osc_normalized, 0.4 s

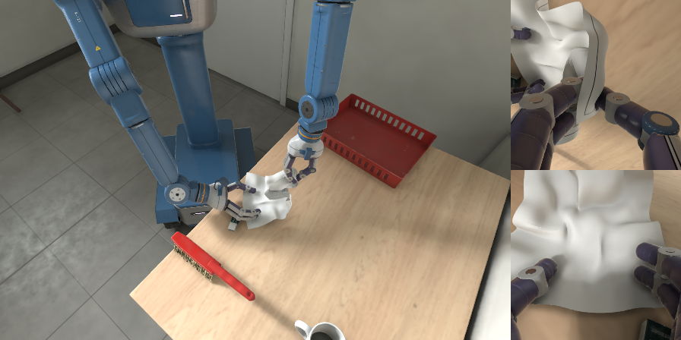R 526 192 16, 6 92 -40, 99 -2 11, 71, tips 0 -45 145, 12 44 147, -12 44 147. L 519 322 115, 14 -17 -98, 14 98 -15, 0, tips 0 6 146, 12 -4 148, -12 -4 146. Camera 997 153 799, -60 6 -80, 13 99 -2

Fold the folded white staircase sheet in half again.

[0.000, 0.000, 0.000, 0.000, 0.000, 0.000, -0.18, 0.000, -0.007, 0.001, 0.000, 0.000, 0.000, 0.000, 0.000, 0.000, -0.030, -0.031, -0.020, 0.103, 0.101, -0.066, 1.00, 0.000, 0.000, 0.000, 0.000, 0.000, 0.000, 0.000, 0.000, 0.000]
